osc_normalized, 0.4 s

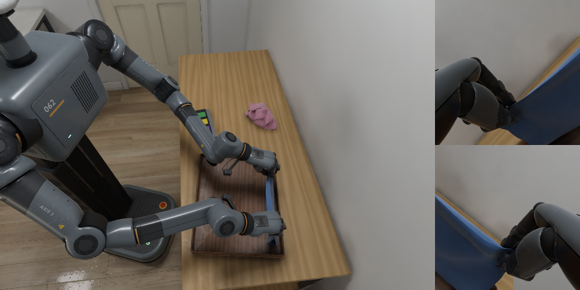R 755 -96 136, 40 8 -91, 86 32 40, 0, tips 17 35 123, 24 49 125, 6 46 124, -14 42 56. L 716 100 136, 40 8 -91, -92 -3 -40, 0, tips 16 -36 125, 24 -51 125, 6 -49 125, -14 -43 57. Base. Camera 643 -390 953, -15 57 -81, 97 25 -1

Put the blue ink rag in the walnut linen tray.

[-0.109, -0.019, -0.032, 0.010, -0.045, -0.001, 1.00, 0.000, 0.000, 0.000, 0.000, 0.000, 0.000, 0.000, 0.000, 0.000, 0.000, 0.000, 0.000, -0.109, -0.020, -0.031, 0.012, -0.039, 0.001, 1.00, 0.000, 0.000, 0.000, 0.000, 0.000, 0.000, 0.000, 0.000, 0.000, 0.000, 0.000, 0.000, 0.000, 0.000, 0.000]
